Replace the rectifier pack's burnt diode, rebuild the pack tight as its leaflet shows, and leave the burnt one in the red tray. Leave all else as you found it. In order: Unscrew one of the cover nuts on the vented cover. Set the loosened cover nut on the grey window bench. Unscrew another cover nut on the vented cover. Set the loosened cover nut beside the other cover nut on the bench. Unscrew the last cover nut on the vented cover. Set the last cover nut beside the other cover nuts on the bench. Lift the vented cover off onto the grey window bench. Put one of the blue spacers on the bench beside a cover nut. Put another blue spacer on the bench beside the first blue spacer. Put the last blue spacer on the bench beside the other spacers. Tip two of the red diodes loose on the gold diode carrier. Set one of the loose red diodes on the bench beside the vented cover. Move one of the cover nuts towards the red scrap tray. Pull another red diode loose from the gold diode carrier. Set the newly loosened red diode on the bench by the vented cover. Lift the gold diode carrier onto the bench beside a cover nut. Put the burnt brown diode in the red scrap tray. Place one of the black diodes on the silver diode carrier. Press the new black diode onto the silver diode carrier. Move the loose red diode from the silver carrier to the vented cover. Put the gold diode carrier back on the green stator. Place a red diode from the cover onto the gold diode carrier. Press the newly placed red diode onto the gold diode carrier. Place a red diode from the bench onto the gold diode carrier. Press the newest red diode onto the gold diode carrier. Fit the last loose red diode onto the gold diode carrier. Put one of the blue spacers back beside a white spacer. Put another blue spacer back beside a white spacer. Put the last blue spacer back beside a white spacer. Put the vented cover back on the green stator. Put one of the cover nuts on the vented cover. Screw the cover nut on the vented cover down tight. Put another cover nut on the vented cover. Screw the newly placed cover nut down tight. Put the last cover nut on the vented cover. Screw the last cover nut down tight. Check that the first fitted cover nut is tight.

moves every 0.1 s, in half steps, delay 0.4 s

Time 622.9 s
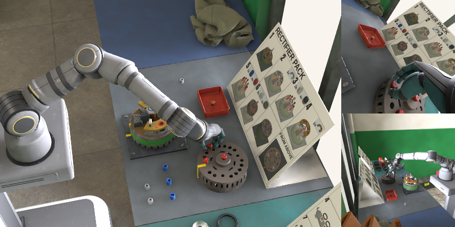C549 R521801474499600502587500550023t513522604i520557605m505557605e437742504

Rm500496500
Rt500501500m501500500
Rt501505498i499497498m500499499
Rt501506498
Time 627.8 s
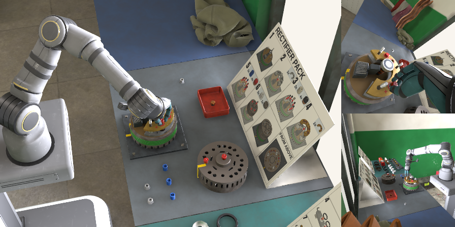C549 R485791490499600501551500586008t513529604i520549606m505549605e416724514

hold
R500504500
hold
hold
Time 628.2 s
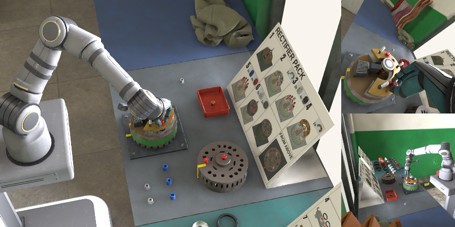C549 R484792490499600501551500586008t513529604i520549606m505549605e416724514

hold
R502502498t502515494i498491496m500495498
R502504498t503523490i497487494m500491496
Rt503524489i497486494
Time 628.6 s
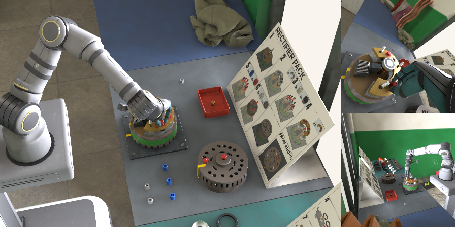C549 R484792490499600501551500586008t513529604i520549606m505549604e416724514

R502506500t503524489i497485494m500490496
R502508500
R502510500
Rt503522490i498486494m499491496
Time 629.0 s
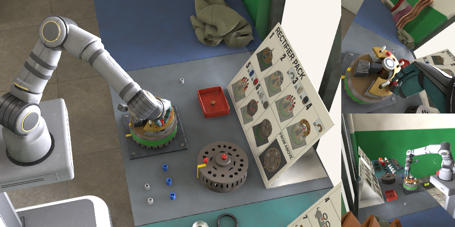C549 R484792490499600501551500586006t513530604i520549605m505549604e416724514

R502512498t503520492i498488495m499493497
R502514498t502518493i498489496m499495498
Rt502516494i497490496m500496498
Rt502515495
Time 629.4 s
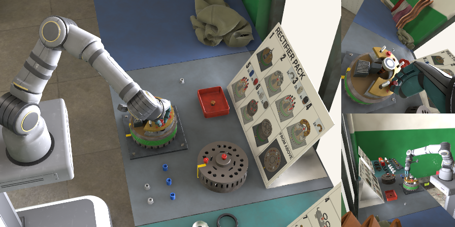C549 R484792490499600501551499586006t513530604i520549605m506548604e416725513

Rt501514495i497491497m500496498
hold
Rt502516494
Rt502518493i498490496m500493496
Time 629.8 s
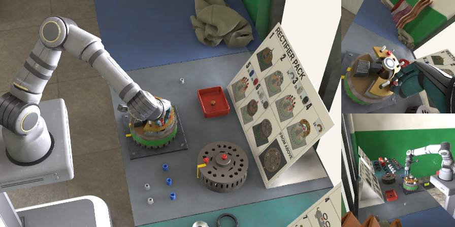C549 R484792490499600502551499586006t513530604i521548605m505548605e416725513

Rt502520492i498489496m500492496
hold
R502514498500500502500t502521492
R502516498500498504500
R504516498503498508500
R504518498503500508500t502519492m499493497
R504518498503500508500t502517493i497490496m499494497
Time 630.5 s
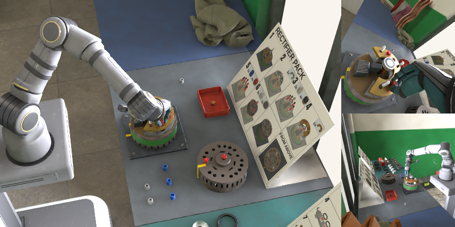C549 R484792490499600502551499586006t513529604i521548605m506547604e416725513

R504518498501500506500t501516494i497491497
R504518498501500506500m500495498
Rt502518493i497490496m500494497
hold
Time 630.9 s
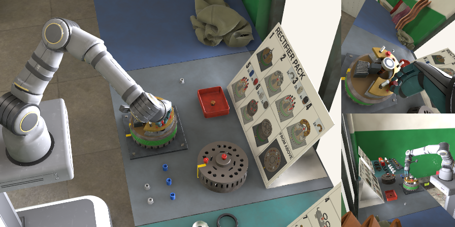C549 R485792490495600505551498586006t513529604i521548605m505547604e418725512

hold
R502514498t502520492i497489496m499493497
R502508498t502521491i497488496m499492496
R504504500
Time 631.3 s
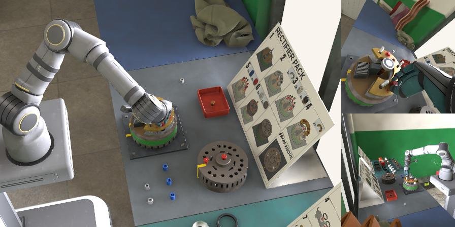C549 R485793490493600506551499586006t513529604i521548605m506547604e419726511

R504502500t502516494i498491497m500494497
R504500500t501505499i499497499m500498499
Rt500499500i500501500m500501500
Rt500499500i500501500m500501500
R502502498t500498500i500502500m500502500
Rt500498500i500502500m500502500
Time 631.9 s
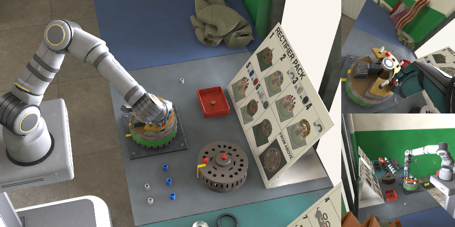C549 R485792490492600505551499586006t513529604i521549605m505547604e419726511

Rt500497500i500504500m500504500
hold
Ri499504499m500502500
hold
Ri500503500
Ri500500501
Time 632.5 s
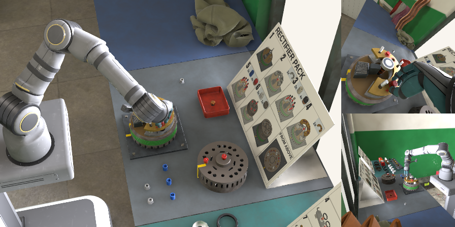C549 R485792490492600505551500586012t513526604i521551605m505551604e419726511

hold
Ri500498500
hold
hold
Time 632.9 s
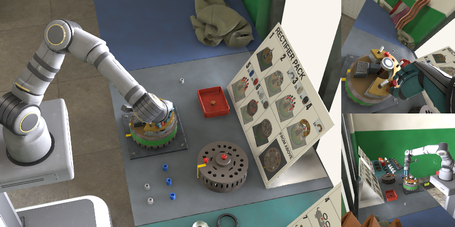C549 R485792490492600505551500586017t513525604i520555605m505552604e419726511

R500500500
R500496500500500502500t499501500i500499500
R500492498502500504500
R500488498t499500500i499501500m500502501
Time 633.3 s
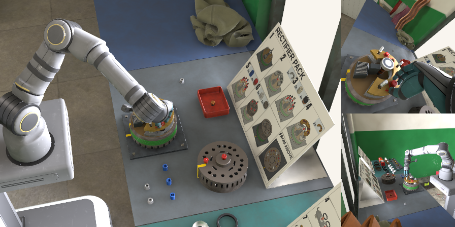C549 R485792490492600505551499586016t513524604i521554605m505552604e419726511

R500486498502500504500t500499500
R500486498502500504500
R500488498
R500492498502500502500
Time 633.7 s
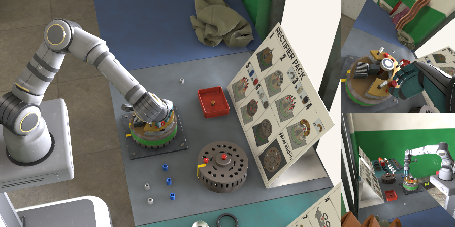C549 R485791490491599506551500586015t513525604i521553605m505552604e419725511

hold
hold
hold
Rt500504500i500496500m500496500
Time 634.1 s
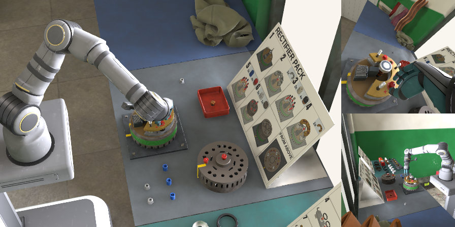C549 R485789490489599507551500586018t512524604i520555605m505554605e419725510

hold
Ri500496500m500495500
Rt500504500i500496500m500496500
hold
Rt501507498i500497499m500497499
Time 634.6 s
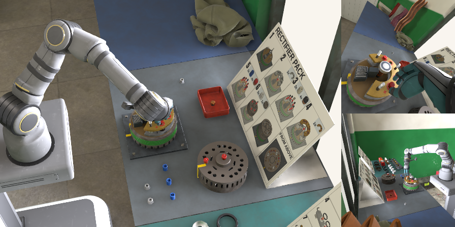C549 R484789490489599507551499586013t513526604i520552605m505552605e419725510

Rt500500501i500499500m500499500
Rt501506498i500497499m500497498
Rt501515494i499492497m500492496
Rt500499501i500500501m500501501
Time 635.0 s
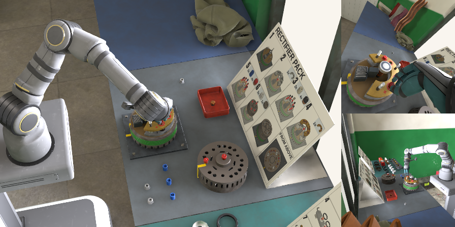C549 R484789490489599507551499586006t513530604i520549605m505548605e419725510

Rm500503502
Rt499496502i500502501m500502501
Rt500504499i499498499m500499500
Rt500498500i500501500m500502501
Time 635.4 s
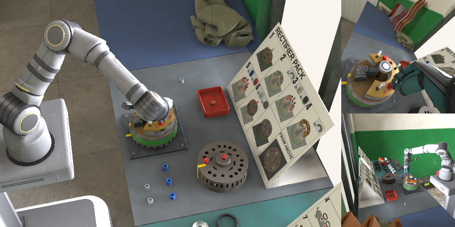C549 R484789490489599507551499586000t514539601i520544603m505544603e419725510

Rm500503501
R500502500
R500504500500500502500m500504501
R500508500
R500510500m501504502
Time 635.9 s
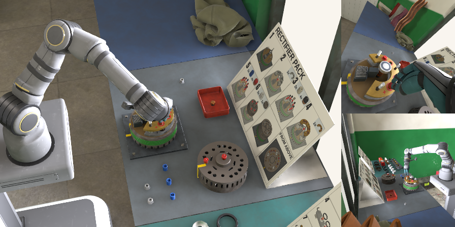C549 R484789490489599507551499586000t513535604i519546605m505545604e419725510

R500510500502498502500
R500512500m501504503
R498512500500500504500
R498512500500500504500
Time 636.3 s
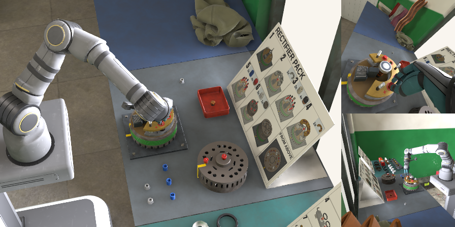C549 R484789490488599508551499586003t513531604i520548605m505547604e420725510

R496512498m501503503
R496512498
R494514499
R494514499m500501502
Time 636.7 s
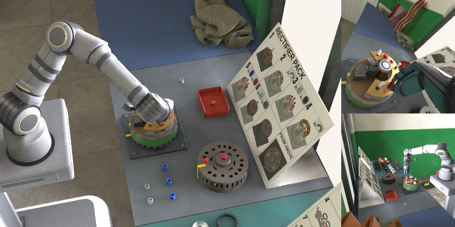C549 R485790490488599508551499586004t513531604i520548606m505548604e421726510

R494516499500500504500
Ri500499499
R494518499
hold
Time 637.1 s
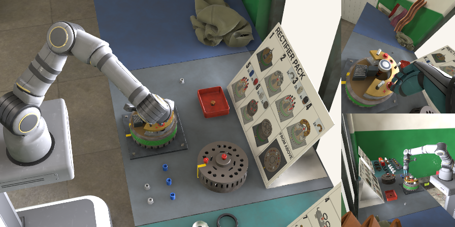C549 R485790490488599509551499586005t513531604i520548606m506548605e421726509

R494520499t500502500m500501502
Rt501509498i499496499m500498500
Rt502516494i499493498m500494498
Rt502519492i498491497m500492497
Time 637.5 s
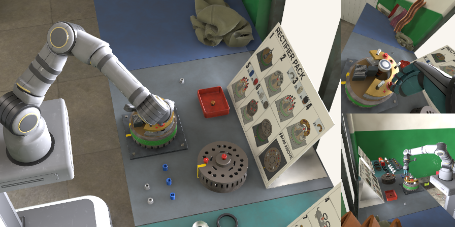C549 R485791490487599510551498586005t513531604i520548605m505548604e422726509

Rt502516493i498492497m499493498
Rt502511496i499494498m499495499
Rt501505498i499496499m500497500
R496518498t502504499i500496499m500498500
Rt502506498i499496499m500499500
R498512498t502508497m500499500
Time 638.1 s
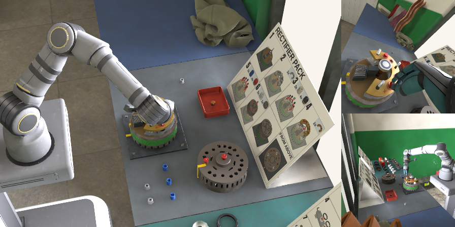C549 R485791490487599510551498586000t512537603i519548605m505547603e422726509

R498510498
R496508500498500500500t502507497
R496506500t502506498m500500501
Rt502505498i500497499
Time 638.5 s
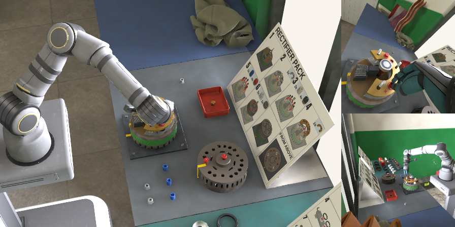C549 R485791490487599510551498586000t512535603i520546605m505545603e422726509

R496506498498498500500
R494506499t501504499i500498499m500501501
Rt501503499
R492508499
Rm500501501
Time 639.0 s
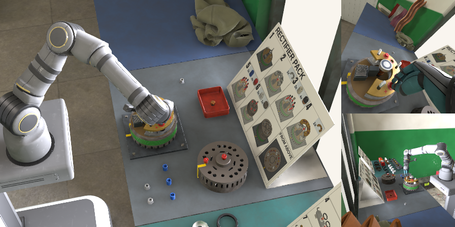C549 R485791490487599509551499586000t512535603i519547605m505544603e421726509

Rt501503499
R494510499t501505498i499497499m500500501
Ri499496499
R494512499t502506498
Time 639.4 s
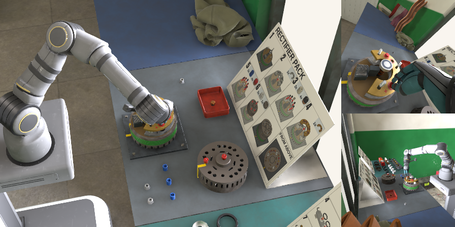C549 R485791490488599509550499586000t512536603i520547605m505545603e421726509

hold
hold
R494514499498500502500t502505498
Rt502504498i500497499
Rm500501501
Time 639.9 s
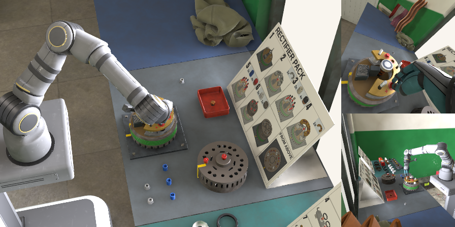C549 R484791490488599509550499586000t512536603i519547605m505544603e421725509

Rt502503499
Rt502506498i499496499m500500501
Rt502509496i499495498m500498500
Rt502510496i499494498
hold
R496514498
hold
Rt502509497i499495498m500499500
R498516498
Rt502507497
R498518498i499496499m500500501
hold
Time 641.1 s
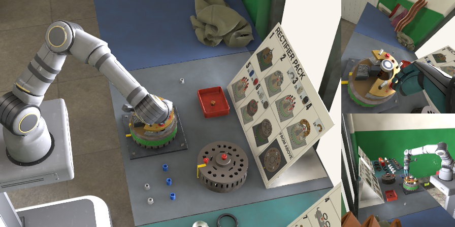C549 R484791490488599509550499586000t512536603i520547605m505544602e420725510

R500518498
Rt503509496i499495498m500499500
hold
hold
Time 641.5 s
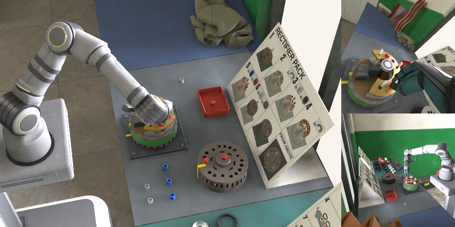C549 R484791490488599509550499586000t512536603i520547604m505544602e421726510

Rt503512495i499494498m500498499
R500514498t503513495i499493498
R500512498498500500500
R498508498t503512495m500498500
R498506500t502508497i498495499m500500501
R498504500498500500500t502507498i499496499
R498500498t501504499i499497499m500502501
R500498498498500498500t501497501i500501500m501505502
R500492498498502496500t501490501i500505500m501509502
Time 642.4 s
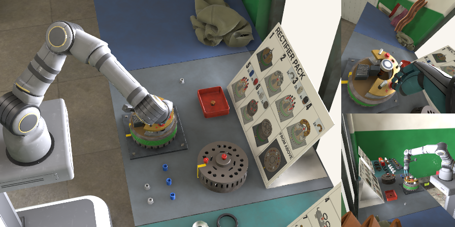C549 R484791489488599508551499586000t512536603i520547604m505543602e421726510

R502486500495504492500t500492502i500504501m501506503
R504480498495506490500t500489501i500509501m500511502
R504478498495508490500t500496501i500503501m500505501e481494512
R507480493495510492500t500493500i500506500m500506500
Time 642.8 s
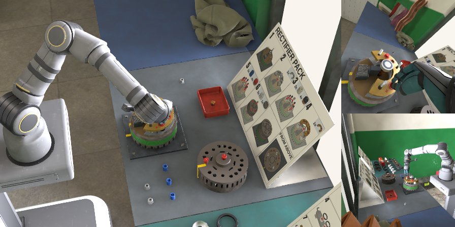C549 R484791489488599508551499586000t513536603i520547605m505544603e420725510

R509482493495510494500t500498500i500500499m500501500
R511484491495510494500t500495500i500504500m500503500
R513486491495510494500i500503500
R511490493496510496500
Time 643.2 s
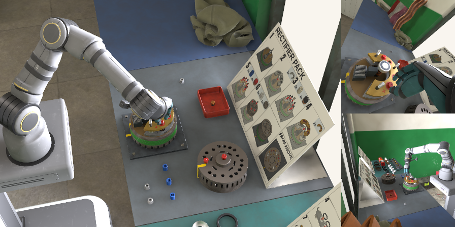C549 R485787489494600505554499584016t513526605i520554606m506555605e417723511

R510494495498508496500
R506498495
hold
R502500498
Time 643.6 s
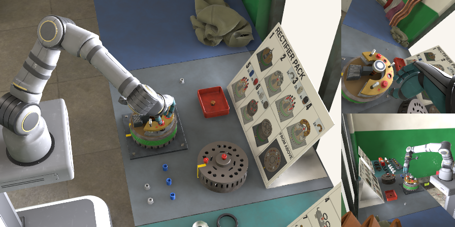C549 R487784488498600502559499581024t513521605i520557606m506558606e415723512

hold
hold
R509500491500504500500
R520500482500508500500
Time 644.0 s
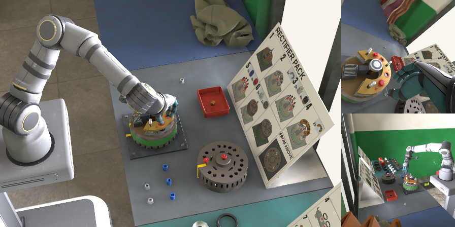C549 R488784487500600501562499578026t513520605i520559605m506558606e414723513

R533502470500516500500
R543506464500522500500
R548508459500526500500
R550510457500528500500
R550510455500530500500
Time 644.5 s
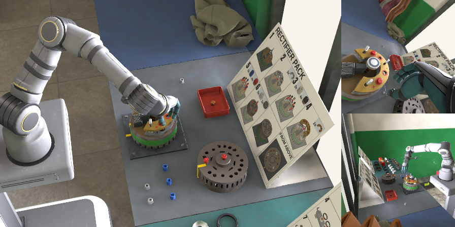C549 R490784485499600501565499576026t513520605i520559605m506558606e416724512

R550512455500530500500
R548514455500532500500
R546516457500534498500
R546518459500538498500
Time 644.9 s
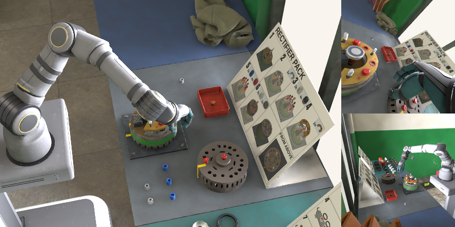C549 R499785477499600501576500565026t513520605i520559605m506558606e422727509

R546522459498540498500
R542528462498538500500
R537534464500532500500
R527532473500522498500
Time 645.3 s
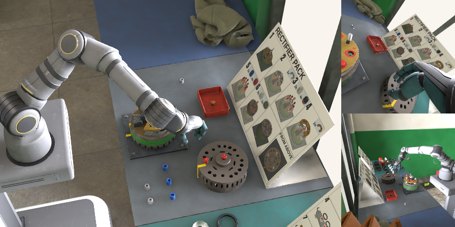C549 R509788468499600502590500545026t513520605i520559605m506558606e429732506

R516530482t500501500i500499500
R507524493
R504518498
hold
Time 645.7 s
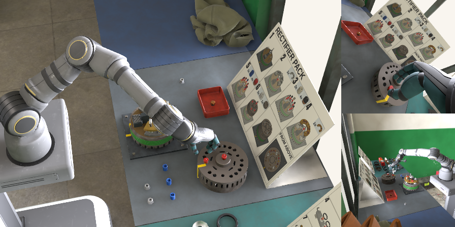C549 R515793462499600502596500526026t513520605i520559605m506558606e433736505

hold
hold
R500502498m500499500
R500504498i500499500
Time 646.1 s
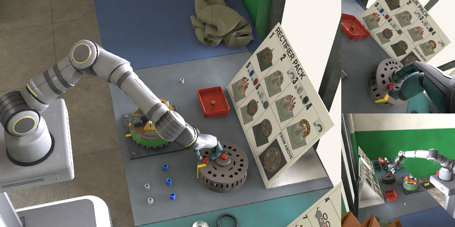C549 R517797461500600501597500524025t513521605i520558605m506558606e435739504

R502508498
R502510500t500502500m500499500
R502510500t500501500
R502510500t500502500i500499500m500499500
R502508498t500501500
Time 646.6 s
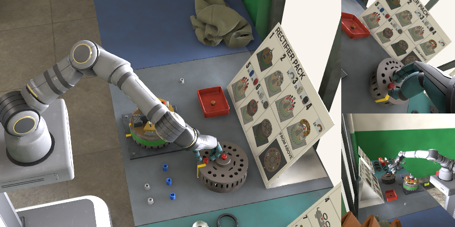C549 R517798460500600501597499524024t513521605i520557605m506558606e435739504

R502506498
hold
hold
Rt500503500i500497500m500498500
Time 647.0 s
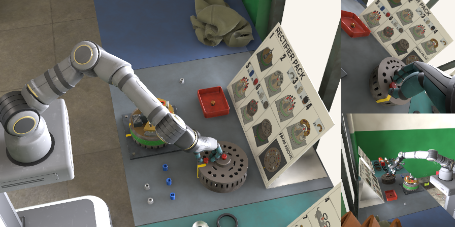C549 R518800460500600501597499524021t513523605i520556605m506556605e436740504

Rt500506500i500495500m500495500
Ri500495500
Rt500505500i500494500m500495500
Rt500504499i500498500m500499500
Rt500507498i499497499m500498499
Rt501510496i499496498m500497498
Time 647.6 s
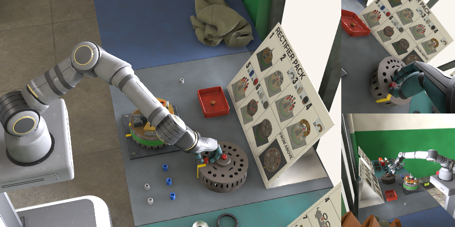C549 R518801460500600501597499524014t513526605i520553606m506552605e436740504

Rt501509497
R500500500t501509497i499493498m499495498
hold
hold
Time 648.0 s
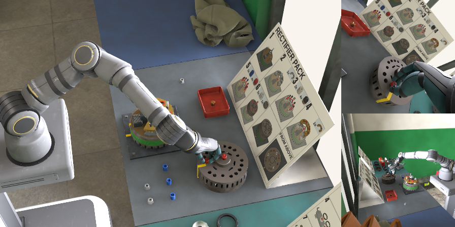C549 R518801460500600501597499524009t513529605i520551606m506550605e436740504

R500494500m500497499
R500490498
R500482498
R498476500e498498504
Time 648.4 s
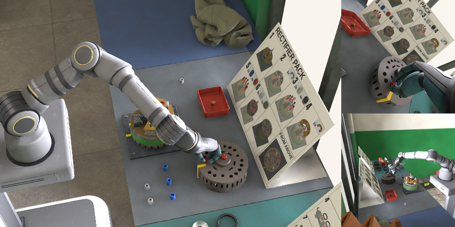C549 R518801460500600501597499524008t513530604i520551606m505549604e436740504

R493468511500496500500
R486464524500494500500
R479462530500490500500
R474466537500490500500
